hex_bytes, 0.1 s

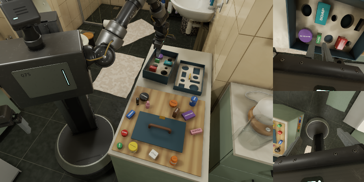R -424 537 262, 0 100 0, -96 0 -28, 110. L 156 768 985, 1 100 1, -39 1 -92, 21. Camera 868, 0 77 64, 100 0 0

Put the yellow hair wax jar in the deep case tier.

8008008008008008000008268117D8800800800CF2
